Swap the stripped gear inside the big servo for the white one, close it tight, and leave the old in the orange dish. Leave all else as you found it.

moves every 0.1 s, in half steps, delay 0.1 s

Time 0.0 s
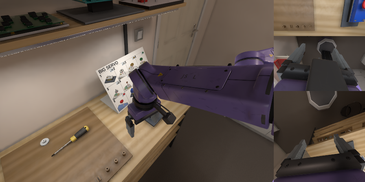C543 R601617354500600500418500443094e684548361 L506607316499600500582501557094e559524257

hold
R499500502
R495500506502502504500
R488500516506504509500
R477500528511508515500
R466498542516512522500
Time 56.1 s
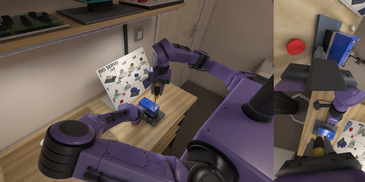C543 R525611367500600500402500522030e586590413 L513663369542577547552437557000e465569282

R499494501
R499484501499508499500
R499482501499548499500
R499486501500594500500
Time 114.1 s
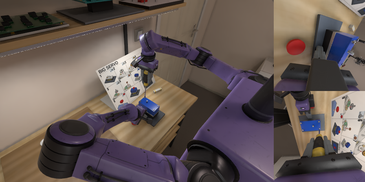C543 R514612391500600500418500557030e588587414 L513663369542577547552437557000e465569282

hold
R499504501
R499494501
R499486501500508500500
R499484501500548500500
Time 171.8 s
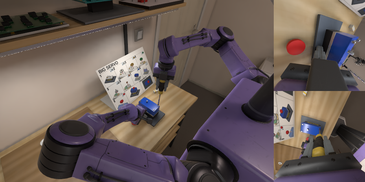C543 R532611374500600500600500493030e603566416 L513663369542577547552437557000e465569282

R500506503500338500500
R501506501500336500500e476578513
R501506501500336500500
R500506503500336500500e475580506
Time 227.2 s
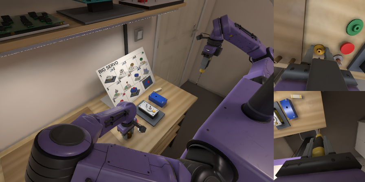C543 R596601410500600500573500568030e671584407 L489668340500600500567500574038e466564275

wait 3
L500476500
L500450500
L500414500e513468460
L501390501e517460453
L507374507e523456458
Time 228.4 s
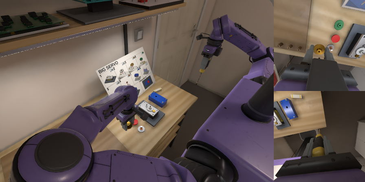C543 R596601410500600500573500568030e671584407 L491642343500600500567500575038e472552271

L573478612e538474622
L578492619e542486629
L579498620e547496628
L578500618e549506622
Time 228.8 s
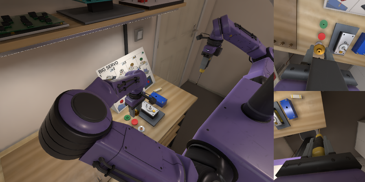C543 R596601410500600500573500568030e671584407 L502638360500600499567501575038e478548290

L575506613e551514615
L563520596
L550536575
L532550547
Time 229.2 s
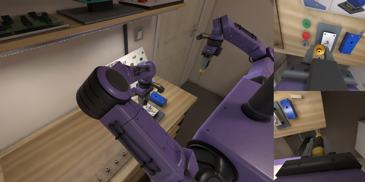C543 R597601410500600500573500568030e671584407 L513639377500600499567501574038e486551307

L518552528
L507540513
L502524504
hold
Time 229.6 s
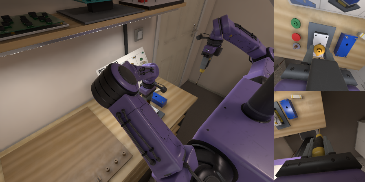C543 R596601410500600500573500568030e671584407 L516646382500600500567500574038e487554312

hold
hold
hold
L500504500
L501508499
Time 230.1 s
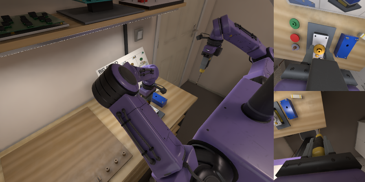C543 R596601410500600500573500568030e671584407 L516647382500600500567500574038e487554312

L501512499
L500514497
hold
L499506499
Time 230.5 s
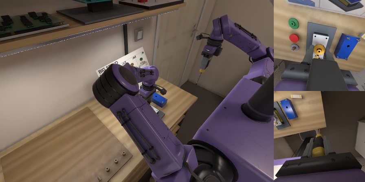C543 R596601410500600500573500568030e671584407 L516649381500600500567500574038e487555313

L500502500
Le494506500
hold
hold
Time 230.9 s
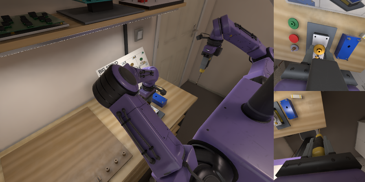C543 R596601410500600500573500568030e671584407 L516650381500600500567500574038e487555313

hold
L500508500
L500518500
L500524500
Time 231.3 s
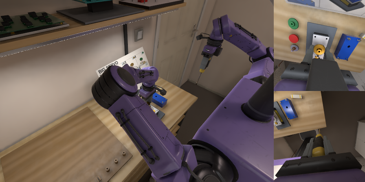C543 R596601410500600500573500568030e671584407 L516651381500600500567500574038e487556313

L500526500
L500518500
hold
hold
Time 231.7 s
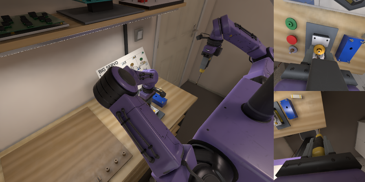C543 R596601410500600500573500568030e671584407 L516654381500600500567500574038e487557314

hold
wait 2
L500502500500500500515
hold
hold
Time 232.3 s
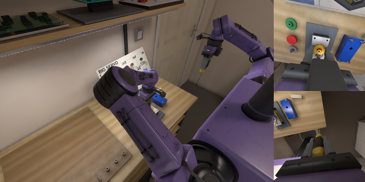C543 R596601410500600500573500568030e671584407 L516654381500600500567500574053e487557314

hold
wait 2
L499476499
L499450499
L491416495e496466466
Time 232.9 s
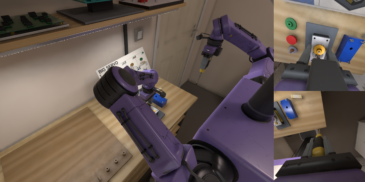C543 R596601410500600500573500568030e671584407 L516653382500600500567500574053e487556313

L480400489e491462455
L447410477e475470440
L416436464e462482430
L390466453e452498423
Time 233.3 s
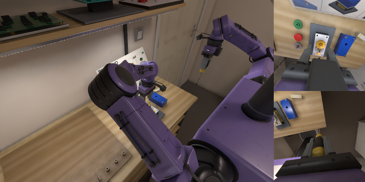C543 R597601410500600500573500568030e671584407 L512639380500600500567500575053e484551305

L376490448e447510422
L380522449e449524435
L394552454e452536452
L426584468e461546480
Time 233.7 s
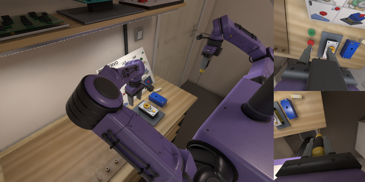C543 R596601410500600500573500568030e671584407 L494637372500600501567499574053e476553294

L456602480
L480598492
L494582497
L499552499
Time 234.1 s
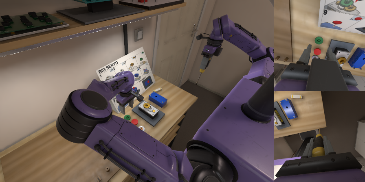C543 R596601410500600500573500568030e671584407 L486652369500600500567500574053e473560295

hold
hold
hold
hold
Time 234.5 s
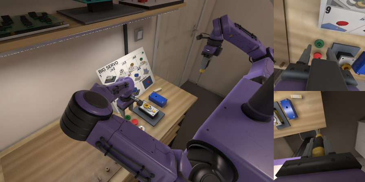C543 R596601410500600500573500568030e671584407 L486657369500600500567500574053e472561296

hold
L500524500
L500546500e493526513
L500564500
L500564500
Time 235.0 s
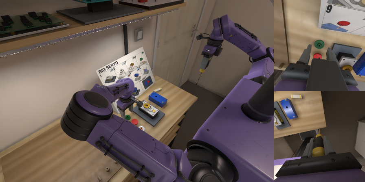C543 R597601410500600500573500568030e671584407 L486661369500600500567500574053e472564298

L500548500
hold
hold
hold
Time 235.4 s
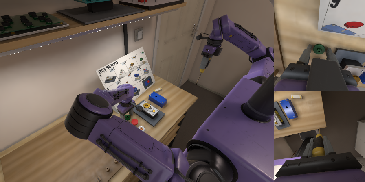C543 R596601410500600500573500568030e671584407 L486668369500600500567500574053e471567300

hold
L500500500500500500460
L500500500500500500460
L500500500500500500461
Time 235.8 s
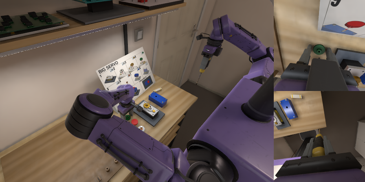C543 R596601410500600500573500568030e671584407 L486668369500600500567500574038e471567300

hold
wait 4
L500472500
L500444500
L500404500e504458467
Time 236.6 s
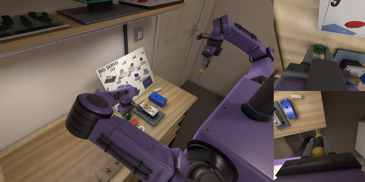C543 R596601410500600500573500568030e671584407 L486667369500600500567500574038e472565299

L504380498e509448462
L518366501e516442466
L538368506e526440478
L575396517e537444505
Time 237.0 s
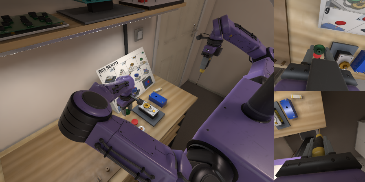C543 R596601410500600500573500568030e671584407 L487649369500600501567500575038e474557294

L609432524e546454533
L635466530e554464554
L642488531e557474565
L631508528
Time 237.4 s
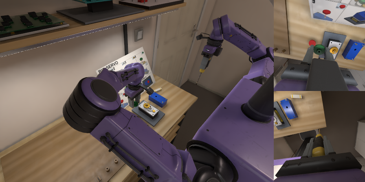C543 R596601410500600500573500568030e671584407 L503638373500600500567500575038e481550300

L609524524
L577542515
L547550509
L521540504
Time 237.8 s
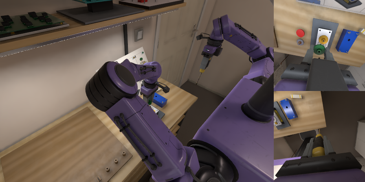C543 R597601410500600500573500568030e671584407 L519642376499600500567501574038e488550309

hold
L503510500
hold
hold
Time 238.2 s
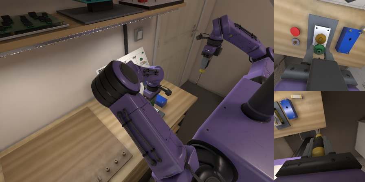C543 R596601410500600500573500568030e671584407 L521646377500600500567500574038e488551310

hold
L500504500
L499508501
L499512501e493512504
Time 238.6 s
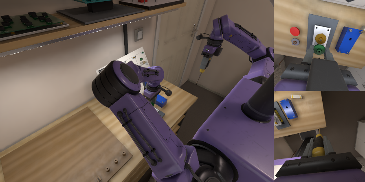C543 R596601410500600500573500568030e671584407 L521647377500600500567500574038e488551310

L500512500e493512504
L500510500e494510503
Le499504501
hold
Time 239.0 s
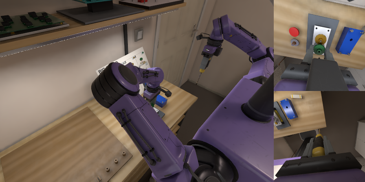C543 R596601410500600500573500568030e671584407 L521648377500600500567500574038e488553311

hold
hold
L500516500
L500528500
L500530500
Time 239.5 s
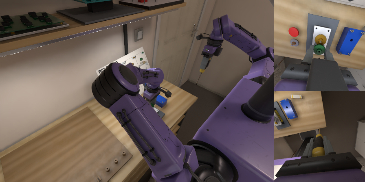C543 R596601410500600500573500568030e671584407 L521650377500600500567500574038e488553312

hold
hold
hold
hold
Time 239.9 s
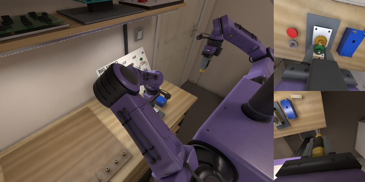C543 R596601410500600500573500568030e671584407 L521652377500600500567500574038e488554312

hold
L500502500
L500502500500500500516
hold
L500500500
hold
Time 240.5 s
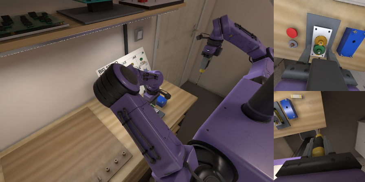C543 R596601410500600500573500568030e671584407 L521652377500600500567500574054e488554313

hold
hold
L500500500
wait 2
L500474500
L498446496
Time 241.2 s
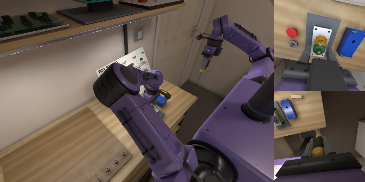C543 R596601410500600500573500568030e671584407 L521652377500600500567500574054e488554312

L491414480e490462452
L479402458e480456428
L463422426e464462405
L447452397e456470386
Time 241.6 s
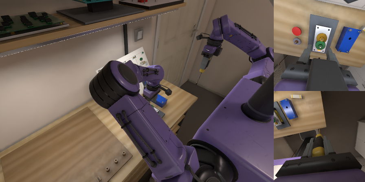C543 R597601410500600500573500568030e671584407 L520640374500600500567500575054e486548303

L438488377e451486378
L438518374e449500382
L450556396e456518419
L466588426e462530461
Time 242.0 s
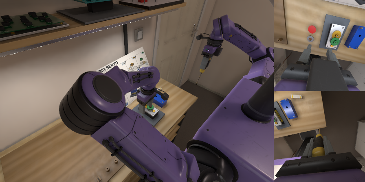C543 R596601410500600500573500568030e671584407 L510638356500600501567499575054e478546285

L482596458
L492586479
L498558493
hold
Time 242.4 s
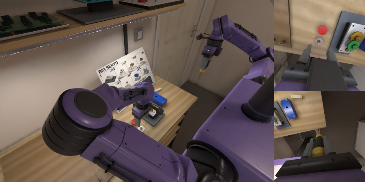C543 R596601410500600500573500568030e671584407 L507651349500600500567500575054e475551287

hold
hold
hold
hold
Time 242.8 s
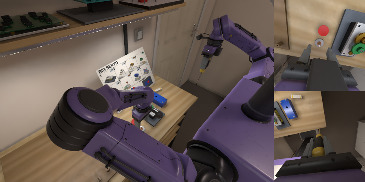C543 R596601410500600500573500568030e671584407 L507654349500600500567500574054e475551287

L500518500
L499538499
L499556499e491528527
L497564500
L497562500
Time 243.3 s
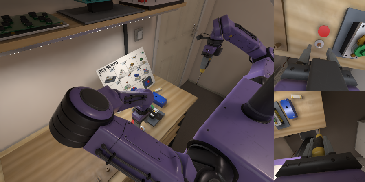C543 R596601410500600500573500568030e671584407 L507659349500600500567500574054e474555291

L499556501
L500538500
hold
hold
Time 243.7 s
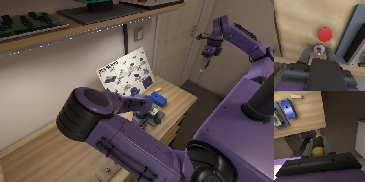C543 R596601410500600500573500568030e671584407 L507667349500600500567500574054e474558295

hold
hold
L500500500500500500460
L500500500500500500460
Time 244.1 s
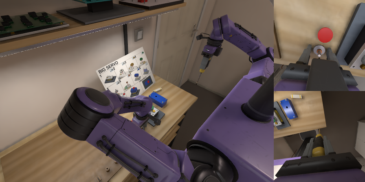C543 R596601410500600500573500568030e671584407 L507668349500600500567500574052e474558295

L500500500500500500460
L500500500500500500490
L500500500500500500490
L500500500500500500490
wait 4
L500474500
L500444500e501478467
L500406500e503462448
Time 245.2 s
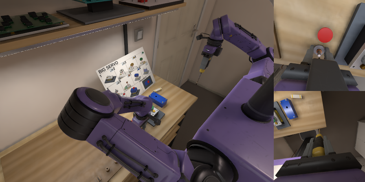C543 R596601410500600500573500568030e671584407 L507667349500600500567500574038e474556293

L501380501e509454439
L506366514e519448449
L512368534e526452473
L520396569e533466523
